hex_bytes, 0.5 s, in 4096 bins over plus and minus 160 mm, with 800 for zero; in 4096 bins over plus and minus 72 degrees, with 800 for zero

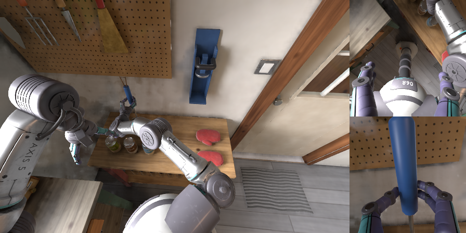R -223 516 493, 7 -1 100, 100 0 -7, 20, tips 0 -15 95, 8 16 96, -8 16 96. L -192 327 151, 0 100 0, 76 0 65, 83, tips 0 50 96, 8 -49 97, -8 -49 97. Camera 1671, 0 80 60, 100 0 0

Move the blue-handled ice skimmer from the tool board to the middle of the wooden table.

5E77FD7F0800800800F22800800800800800800800800800804806A1F800800800000800800800800800800800800800
